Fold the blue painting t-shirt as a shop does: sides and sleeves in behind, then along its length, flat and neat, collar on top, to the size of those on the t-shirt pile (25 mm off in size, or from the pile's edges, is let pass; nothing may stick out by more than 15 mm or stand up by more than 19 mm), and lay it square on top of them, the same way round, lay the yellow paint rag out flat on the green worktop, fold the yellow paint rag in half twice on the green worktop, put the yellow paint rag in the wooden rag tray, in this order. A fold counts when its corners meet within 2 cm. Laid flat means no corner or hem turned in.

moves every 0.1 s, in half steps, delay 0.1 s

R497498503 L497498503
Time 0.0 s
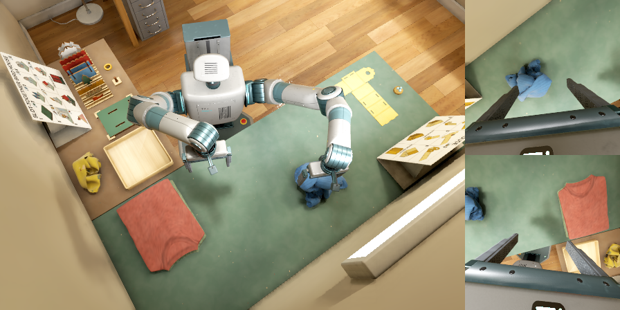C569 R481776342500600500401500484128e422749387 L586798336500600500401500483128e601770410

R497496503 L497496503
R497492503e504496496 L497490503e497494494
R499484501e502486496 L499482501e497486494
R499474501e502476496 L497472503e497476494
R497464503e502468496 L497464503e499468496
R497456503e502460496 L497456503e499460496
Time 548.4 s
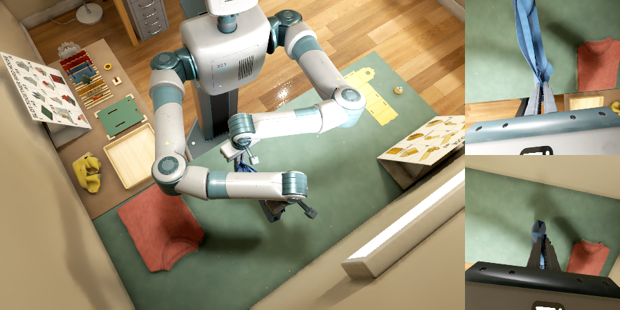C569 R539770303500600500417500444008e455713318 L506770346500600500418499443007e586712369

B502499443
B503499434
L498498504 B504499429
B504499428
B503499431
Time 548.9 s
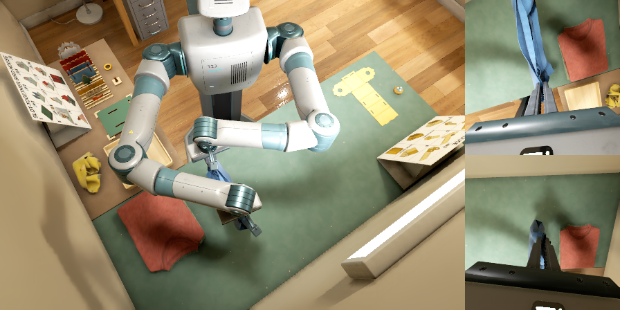C569 R499771294500600500406500465008e422713329 L477770344500600500406500465007e561712347

B503499438
B502499448
B502499461
B501500476
hold
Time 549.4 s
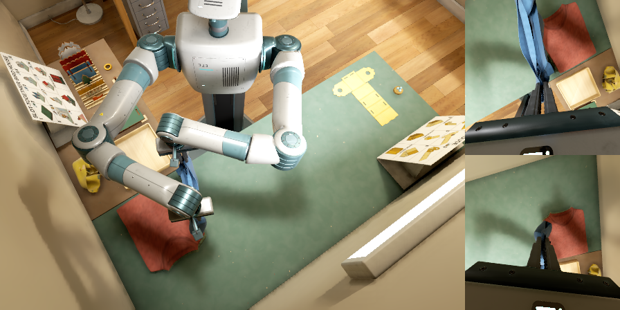C569 R470770294501600500402500482008e400713342 L457770347500600500402500481007e541712336

hold
hold
hold
hold
hold
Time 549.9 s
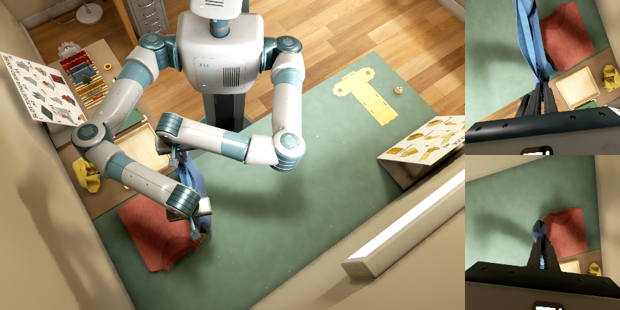C569 R470771294500600500402500482008e400713342 L458770347500600500402500481007e541712335

hold
hold
hold
hold
hold
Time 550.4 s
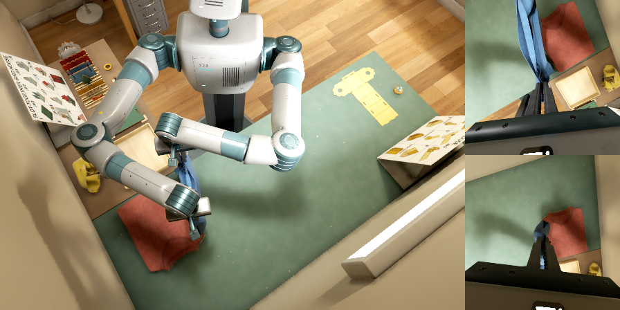C569 R470771294500600500402500482008e400713342 L457770347500600500402500481007e541712335

hold
hold
hold
hold
hold
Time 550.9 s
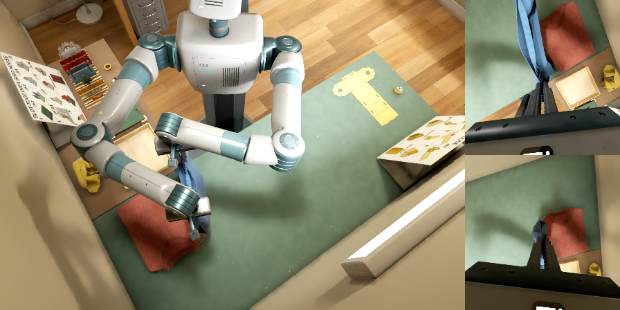C569 R470771294500600500402500482008e400713342 L457770347500600500402500481007e541712335

hold
hold
hold
hold
hold
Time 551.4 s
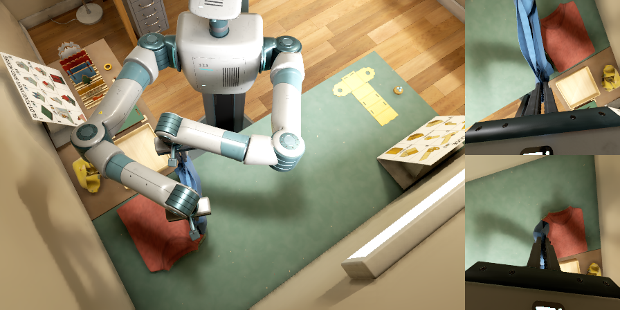C569 R470771294500600500402500482008e400713342 L457770347500600500402500481007e541712335

hold
hold
hold
hold
hold
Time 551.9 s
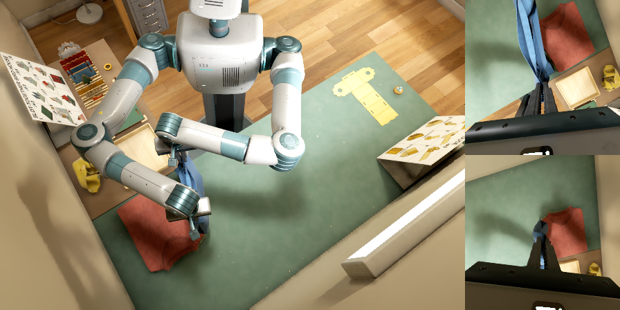C569 R470771294500600500402500482008e400713342 L457770347500600500402500481007e541712335

R497498503500502500500 L500498503500502500500
R491498503500504500500 L498498504500504500500
R481498504500506500500 L494498505500506500500
R470498506500510500500 L490498507500510500500
R457498507500514500500 L486498508500514500500
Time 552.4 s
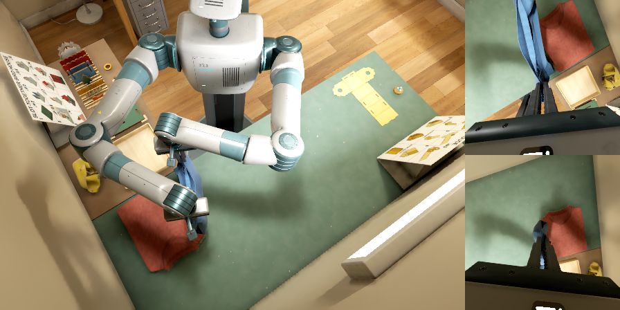C569 R466771294500600500401500486008e398713343 L456770348500600500401500485007e540712336

R446498509500518500500 L481498509500518500500
R432498509500522500500 L476498509500522500500
R422498507500526500500 L470498512500526500500
R413498507501530501500e438502528 L467498514500530500500
R408498509501532501500 L465498516500532500500
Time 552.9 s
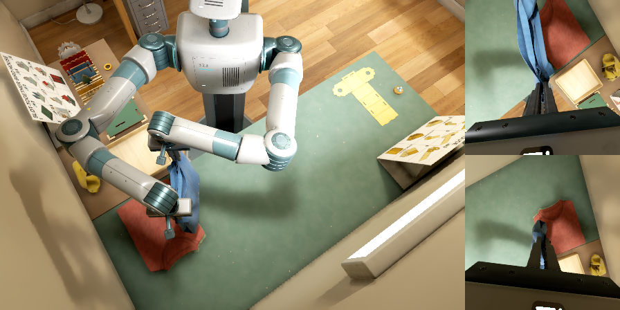C569 R452771295500600500400500501008e385714347 L451770349500600500400500501007e534713336

R400498513501534501500 L464498514500534500500
R396500518500534500500 L463498513500534500500
R390500526500536500500 L460498513499534501500
R387498534500540500500e417504558 L456498511499534501500
R383500538501542501500 L454498513499536501500
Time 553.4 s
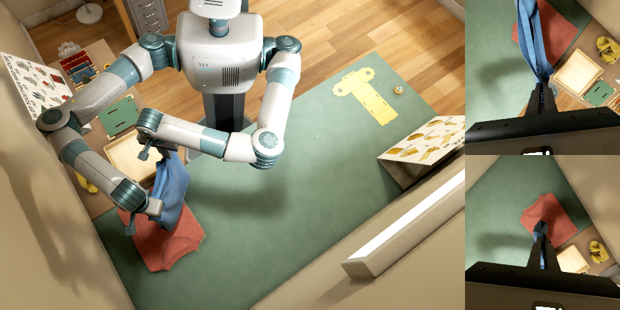C569 R429771299500600500404500527008e368715358 L442770351500600500403500526007e525714338

R381500540501542501500 L453498514500536500500
R383502541501542501500 L454498513500536500500
R383502541500542500500 L453500511500536500500e451492518
R390502543500540500500 L454502510500536500500e458480520
R397502542500538500500 L459502511499534501500
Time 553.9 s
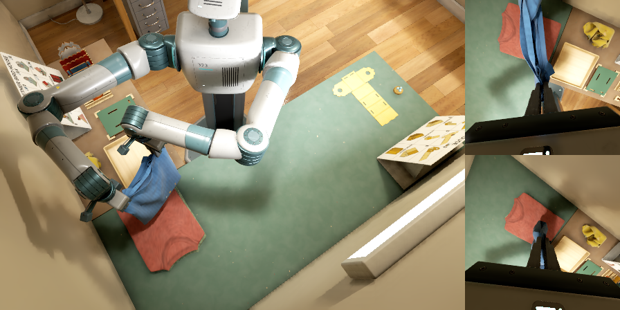C569 R401772309501600500418501558008e351718374 L430771354501600500415500553007e514713341

R408504545501534501500 L464502511499530501500
R419506545501532501500 L470502512499526501500
R430506546501528501500 L473504509500524500500
R439504543501524501500 L476504509500524500500
R445502541500522500500e468506551 L476504509500522500500
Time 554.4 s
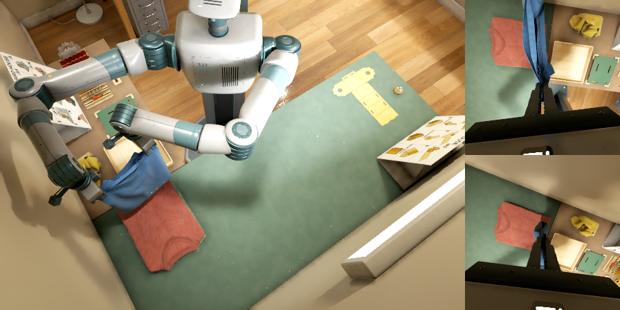C569 R386774317500600500432500573008e340721387 L424772355501600500426500567007e507713344

R452502539500520500500 L478504509499520501500
R459502535500518500500 L483502508500516503500
R466502531501516501500 L487502509501514501500
R472500526501512501500 L491500505500512500500
R478500520500510500500 L494500505500510500500
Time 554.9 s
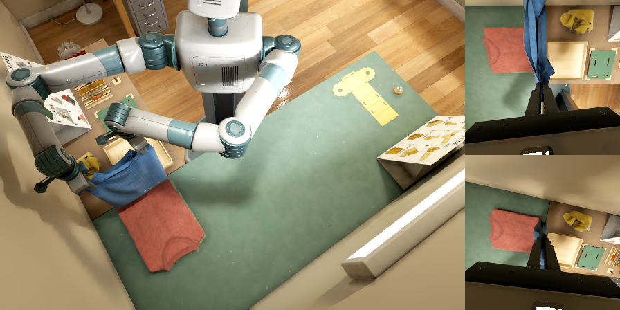C569 R376775324500600500441500581008e335722396 L419773357500600500435500576007e503714346

R485498514500508500500 L496500504
R490498510 L498500504500504500500
L501498504
hold
R503496503
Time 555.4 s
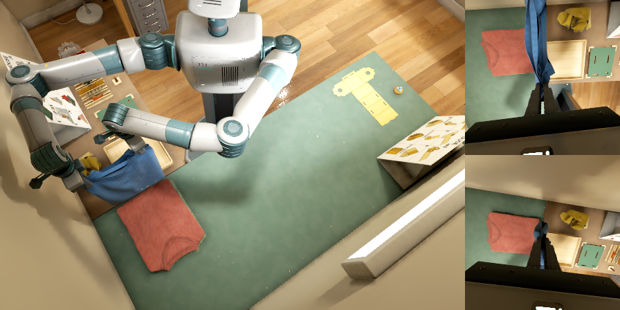C569 R374775325500600500444500583008e334723399 L418773357500600500437500578007e502714346

hold
hold
hold
hold
L503498503
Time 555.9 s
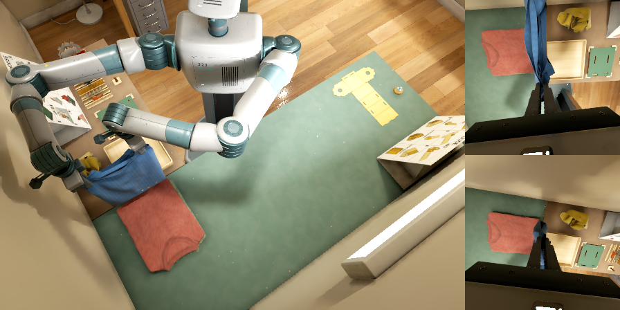C569 R374775326500600500444500583008e334723399 L418773357500600500437500578007e503714346

hold
hold
hold
hold
hold
hold
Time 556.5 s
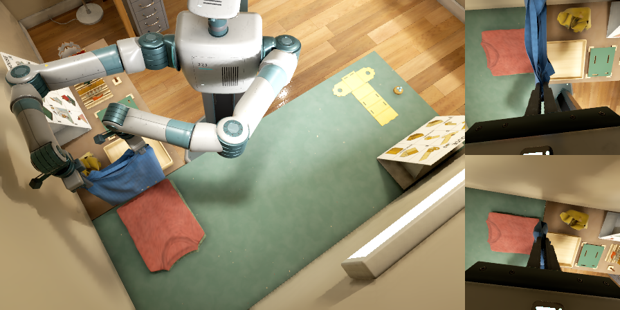C569 R374775326500600500444500583008e334723399 L418773357500600500437500578007e502714346

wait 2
R501498504 L501498504
R500500506 L500498506
R500502508503500503500 L498502510501500501500
R497504511504500504500 L497504511504500504500
R494506514505500506500 L495508515505500506500
R492510515507502504500 L494510517507502507500
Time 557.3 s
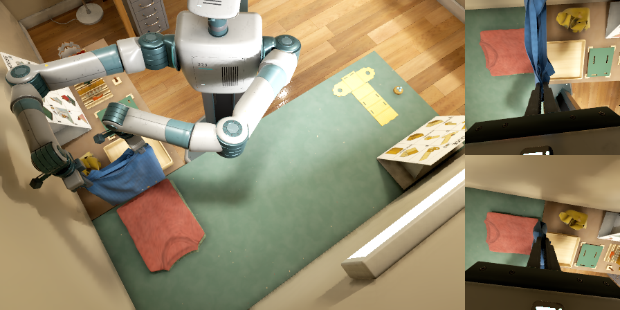C569 R373776327499600502444498583008e334723399 L417774358499600502437498577007e503716346

R492516518508502506500 L491518519508502506500
R489522518508502506500 L492524518508500506500
R494528514508500506500 L495530513508500506500
R498532507507500504500 L501534507505500506500
R507532499506500503500 L507534499504500504500
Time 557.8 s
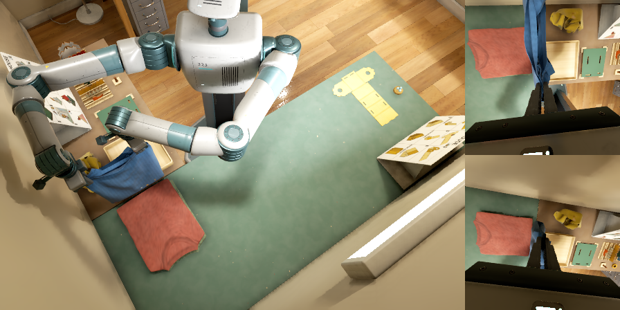C569 R371781330495600508445491583008e334725398 L415779361495600507437491577007e504721344

R512532492504500504500 L512534492504500504500
R518526481 L516528482
R524520473 L522520474
R527514464500498500500 L527514467
R530512461e526494457 L531512463
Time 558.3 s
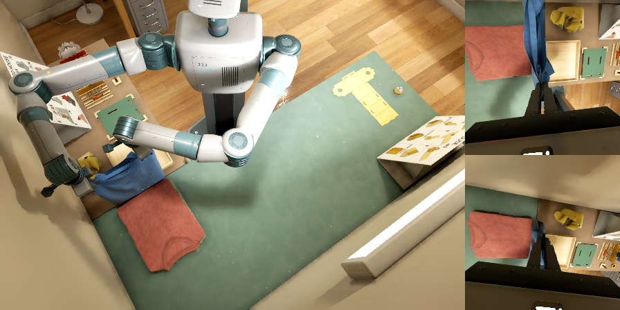C569 R374788326493599510445487582008e337726392 L418786357492599510438488577007e508726342

R531512457 L533514459
R536516456 L534518457
R537522452 L536524453500502500500
R537528452 L536532453
R539534450 L540538452
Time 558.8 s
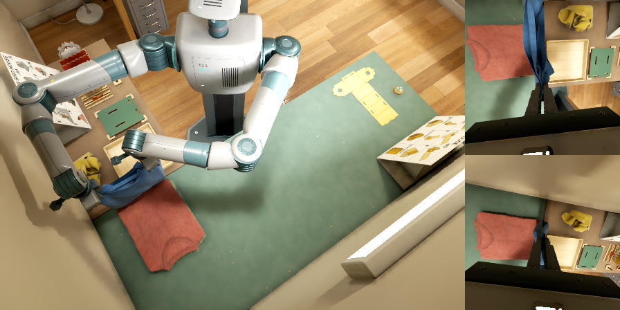C569 R380792316493599511444487582008e343726381 L425790348492599510438488577007e516730338

R540536449499498501500 L540542452500502500500
R538538453 L540540455
R535536459 L535540459
R529532467 L531534466
R524528473499498499500 L524530473
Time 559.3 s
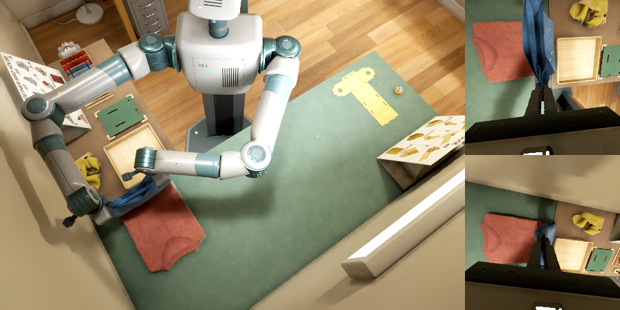C569 R388800305493599511443487581008e351729371 L432799337492599510439487578007e523736336

R519522479 L519522479
R515518484 L516516482
R512510489 L512510489
R509506492 L509506495
R506500497499500501500
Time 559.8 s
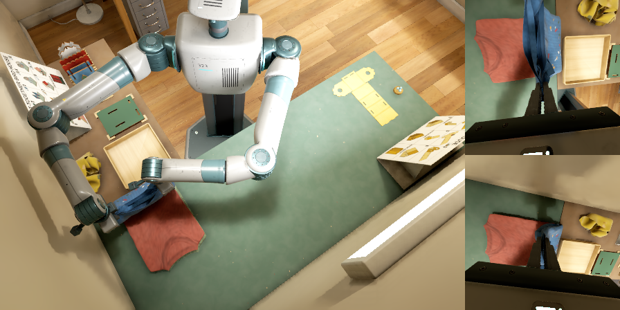C569 R391805301493599510442488581008e354731368 L435804333492599510439487578007e525738335

hold
hold
hold
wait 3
R504498502 L504498499
R506500497 L507500496
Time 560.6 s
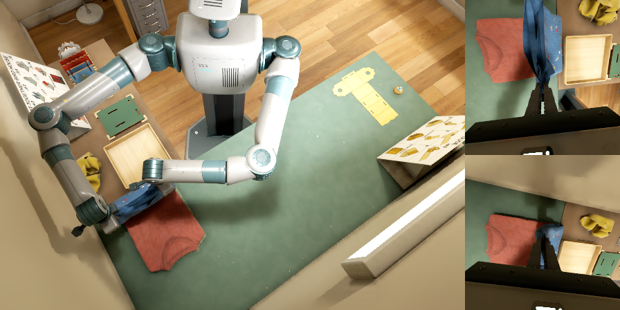C569 R391805300493599510442488580008e354731368 L436804332492599510439488578007e526739335

R510504490 L512502489
R515506484 L515506484
R521508475 L521508475
R524510467 L525512468
R531512460499500499500e542504460 L531514463
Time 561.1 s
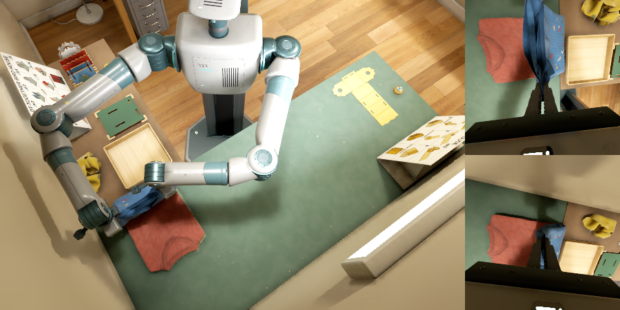C569 R394807297493599510442488580008e358732364 L438805328492599510439488578007e528740335

R537514455 L534518457
R538520453497500500500 L537524455
R538526453497500500500 L536530456
R536532453496500498500 L534536457
R533538456496500498500 L533540459
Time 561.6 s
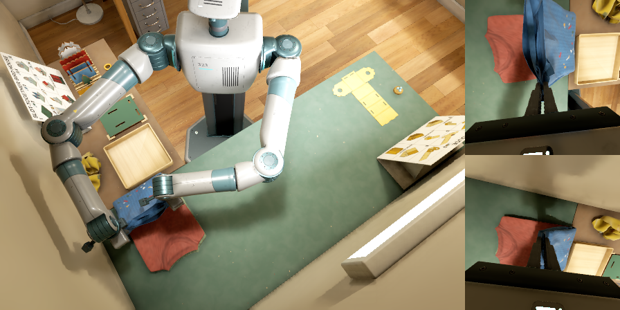C569 R401812286494599509442489580008e368735355 L445811319492599510439487578007e533742334

R531546463496500498500 L532546462
R532546464496500498500 L530548464
R531548466496500498500 L528550468
R530546464494500497500 L528548468
R527546467 L527548470496502498500
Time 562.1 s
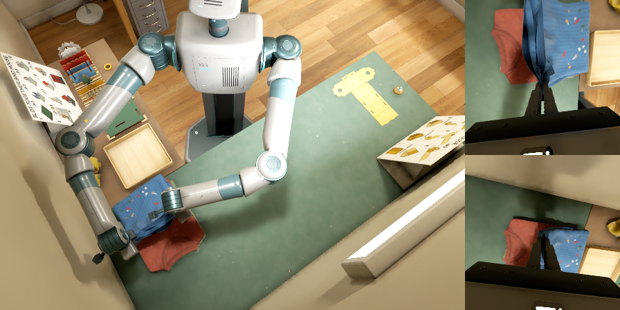C569 R407822277495600507441492580008e377741350 L451821310492599510439487578007e536748334

R527546470496502498500 L525548471
R524548473496502498500 L524548473496500498500
R524546473494500500500 L524548473496500498500
R522544474494500500500e546528482 L522546474497500497500
R522542477496500498500 L519544479497500497500
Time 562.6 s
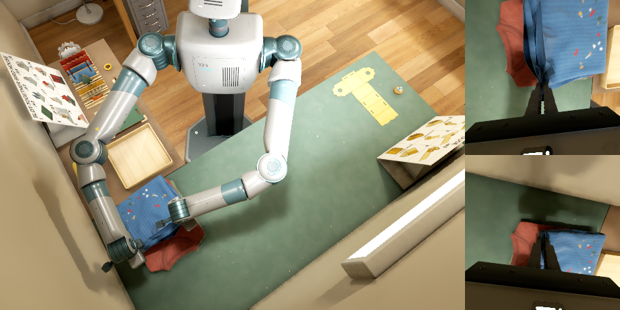C569 R412833271497600505441494581008e385748346 L456832304494599508439490578007e536754335

R519540479494500497500 L518538481494500497500
R518538484494500497500 L516536485494500497500
R515530486494500497500 L515532486494500497500
R512522489494502497500 L513526491
R507516493 L510518493496500498500
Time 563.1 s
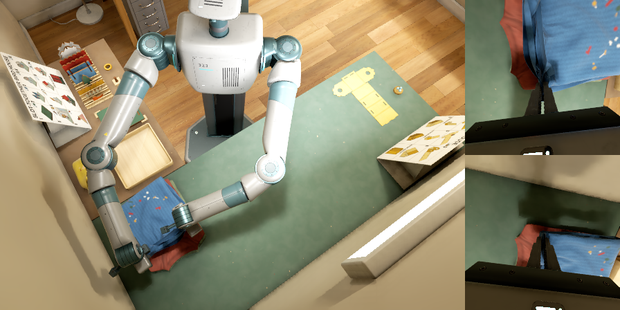C569 R416842266499600501441498581008e391753344 L459842299496600506438493579007e536758336

R506510497496500498500 L507510496
L506504500
L504500502
hold
hold
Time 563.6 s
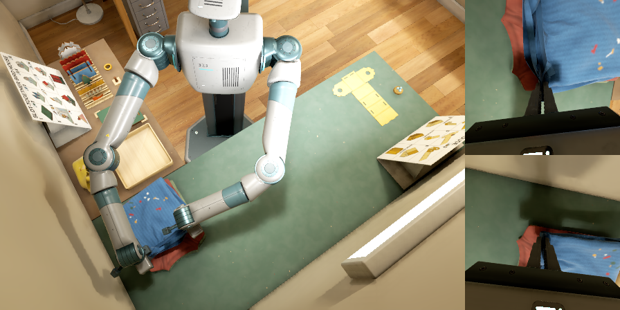C569 R416844265500600500441500581008e391754344 L460843298497600504438495579007e536759336

R501498501499502499500 L503498497499502499500
R500498500499504499500 L504498493497502497500
R499498499499506499500 L506498489
R499498499 L506498489496502496500
R499498499497506500500 L506500489
L506500489494502497500
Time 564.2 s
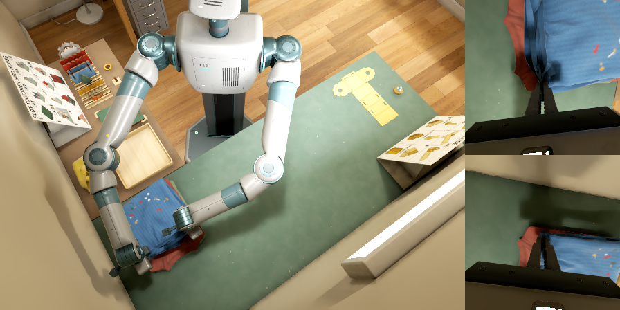C569 R416844264501600500443501582008e391754344 L460843296499600503439497579007e534758336

R499498501497506500500 L509500489
R500500500 L507500490494502497500
R500504500499504499500 L509504489
R503510500 L507508490494502497500
R504514499499504499500 L507512490
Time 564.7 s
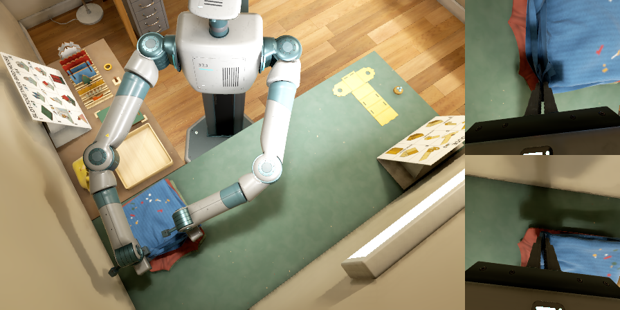C569 R415845264501600498446502584008e391755344 L461844294500600500440500580007e533758336

R504514499 L507514493496500498500
R503514497497502500500 L507514493497500497500
R503514497497502500500 L507514496497500497500
R501510499 L506510497497500497500
hold
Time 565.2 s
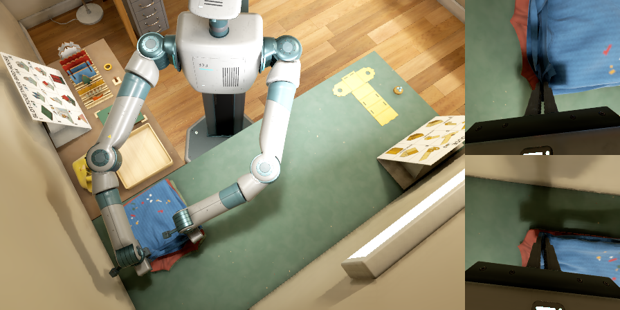C569 R416848263502600497447503585008e392757344 L462847292502600498440503580007e532759336

hold
hold
hold
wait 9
R504502502499500499504 L503502500499500499505
R506502497494498497508 L504504496497500497509
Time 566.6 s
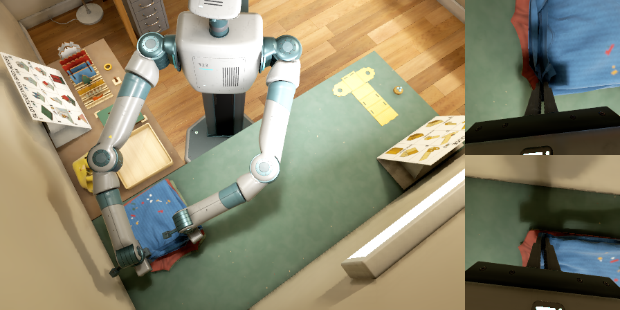C569 R416848262502600497447503585013e393758344 L462848291502600497440504580013e532759337

R507504496493498496500 L504504496
R506500497493498496508 L504502496496500498508
R506500497493498496500 L503502497496500498500
R507500496493498496500 L504502496496500498500
R510500490493498496500 L507502490496500498500
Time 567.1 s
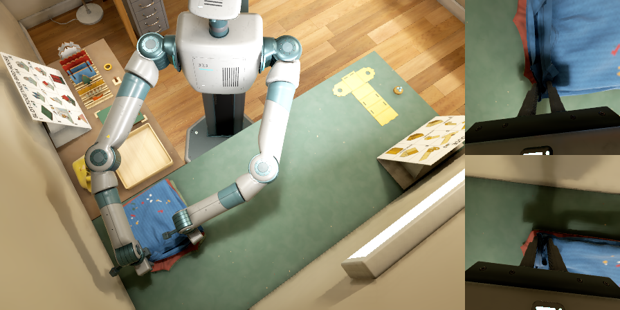C569 R417849261505600492446509584024e390758345 L463849290504600495440506580024e531760337

R512500483493498496500 L513502485494498497500
R516500479493498496500 L518502481
R519500479492498497500 L519500479496498496500
R519500479492498497500 L518500478496498496500
R519498479492498497500 L516496479494498497500
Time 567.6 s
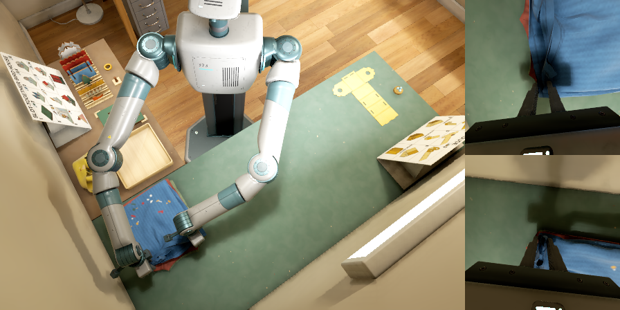C569 R419849257508599488445515582025e392760345 L465849286506599492439510579025e530760337

R516482482494498497500e523494489 L516482482496496498500
R513464488 L516464485
R513448491499498499500 L515450489499494499500
R510442496500498500497 L509444495500494500503
R497438508501496501496 L494442508501494501500
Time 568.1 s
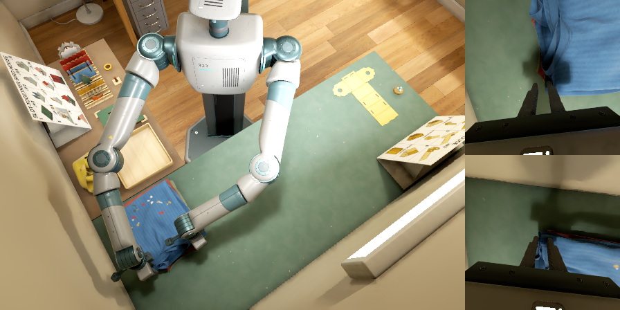C569 R422841253510599486444517581020e393756343 L468841282508599491436512576027e532755336

R482436522504496504500 L478440520503496503495
R472438534508498506500 L468440530503496503500
R469438537508498506500 L463440534504496504500
R468442536508498506500e477462505 L464440531504496504500
R469440534508496506500 L465440533506496503500
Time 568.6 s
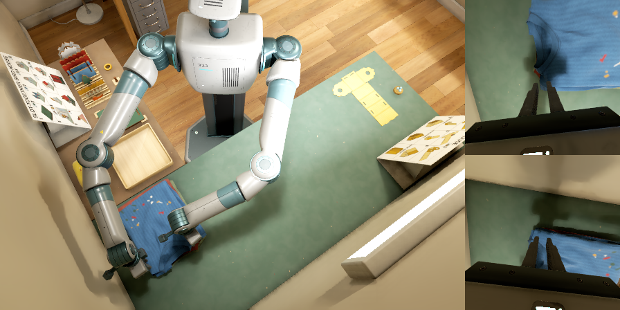C569 R416829260506599491442511581020e385748346 L461829288505600494434508574022e531749335

R469442534508496506500 L465440533506496503500
R471444533508496506500 L466442531506496503503
R478458523507498504500 L478460523503496503500
L488478514501498501494
hold
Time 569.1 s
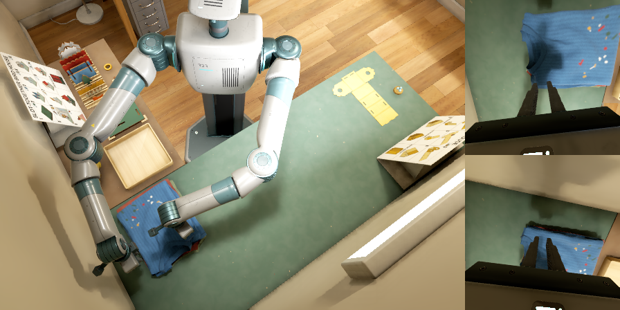C569 R411820264503600495440506580020e381741347 L455820292504600496432506573020e528744335

R503498503
hold
hold
hold
hold
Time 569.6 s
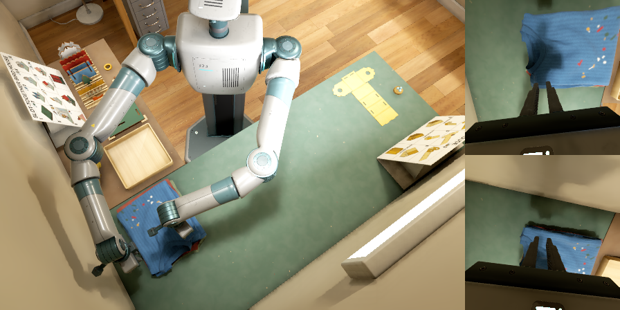C569 R411820264503600496440505580020e381741347 L455820292504600496432505573020e528744335

hold
R486506529501500501503 L485506531501500501500
R471514557 L467512558501500501503
R455520578503500503496 L450518582503500503500
R453518582 L445518587503500503495
R455518580504500502500e441502542 L443522586503500503500
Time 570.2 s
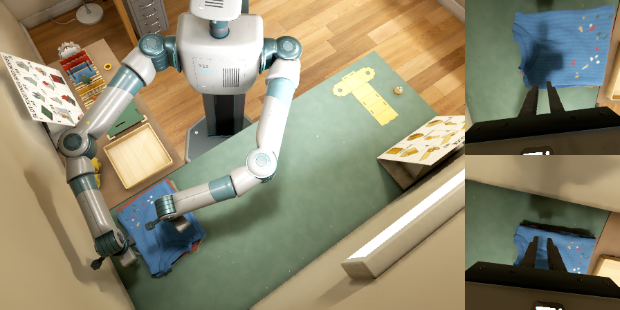C569 R406823273502600497440504580018e369742354 L449823302503600497432504573022e526745336

R456518579506500503500 L446522583503500503500
R458518581 L448524584504500504500
R458520581504500502500 L448524584
R459526576 L450528582503500503500
R459534571503500500503 L453534576501500501503
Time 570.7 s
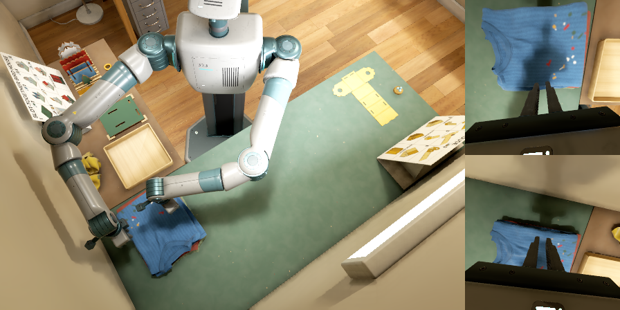C569 R396828290500600499440501580018e356742366 L437828319501600499432501573018e519749338

R462542565 L458540572
R465542560501500501495 L459544568501500501496
R468544560 L461544567
R471542557e470512539 L462544562
R480542543 L474540546
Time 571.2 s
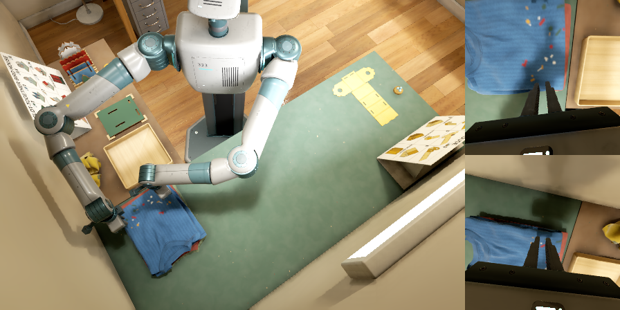C569 R388837303500600500440500580016e347746376 L428837334500600500432500573017e510756342

R491542525 L488542525
R500542508 L498540507
R503542500 L501542501
R503542500 L503542500
R500538503 L503538503
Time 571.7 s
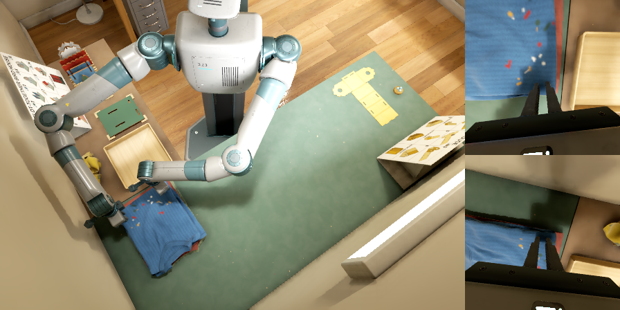C569 R386847307500600500440500580016e347750377 L425847338500600501432500573017e508762345

R500524503 L503526503
R500512503
R501502504 L504504504
R501502507
R501502510 L505502506
